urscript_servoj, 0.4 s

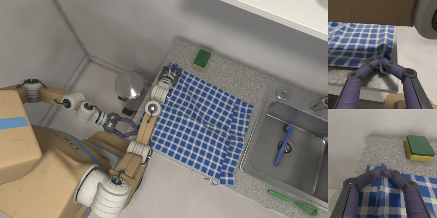R joints 27 -3 -6 78 4 -45 89, 648 -222 945, 86 6 -51, 7 -100 0, 0, tips 0 -10 145, 0 6 145. L joints 41 5 -79 100 -27 -31 139, 263 -188 942, 12 -86 -50, -99 -14 0, 0, tips 0 5 146, 0 -11 148. Torso joints 559. Camera 141 -389 1956, 27 12 -96, 43 -90 1
servoj([0.4709, -0.0528, -0.1065, 1.3669, 0.0624, -0.7882, 1.5557]) # right
rq_move(255) # right
set_thumb([0.000, -0.010, 0.145]) # right
set_index([0.000, 0.006, 0.145]) # right
servoj([0.7136, 0.0904, -1.3825, 1.7466, -0.4775, -0.5419, 2.4347]) # left
rq_move(255) # left
set_thumb([0.000, 0.005, 0.146]) # left
set_index([0.000, -0.011, 0.148]) # left
set_torso([0.559])

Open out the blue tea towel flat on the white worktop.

servoj([0.4812, -0.0798, -0.1395, 1.3292, 0.0889, -0.7467, 1.5414]) # right
set_thumb([0.000, -0.003, 0.142]) # right
set_index([0.000, -0.003, 0.141]) # right
servoj([0.7039, 0.1636, -1.3671, 1.8159, -0.4937, -0.5342, 2.4407]) # left
set_thumb([0.000, -0.006, 0.141]) # left
set_index([0.000, 0.007, 0.140]) # left
